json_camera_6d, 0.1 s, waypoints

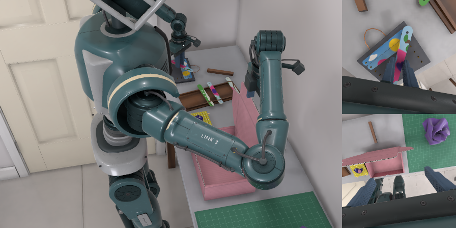R 241 -18 1095, 3 72 69, 23 67 -71, 110. L 39 -225 1783, 3 72 69, -65 54 -53, 17. Base. Camera 1141, -3 -72 -69
{"right": {"position": [0.241, -0.018, 1.095], "rotation": [0.972, -0.184, 0.146, 0.233, 0.670, -0.705], "gripper": 0.110}, "left": {"position": [0.039, -0.225, 1.783], "rotation": [0.760, 0.434, -0.484, -0.649, 0.541, -0.535], "gripper": 0.017}, "base": [0.000, 0.000, 0.000]}

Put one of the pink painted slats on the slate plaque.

{"right": {"position": [0.241, -0.018, 1.095], "rotation": [0.972, -0.184, 0.146, 0.233, 0.670, -0.705], "gripper": 0.110}, "left": {"position": [0.037, -0.230, 1.793], "rotation": [0.593, 0.546, -0.592, -0.805, 0.429, -0.410], "gripper": 0.014}, "base": [-0.001, 0.000, 0.000]}
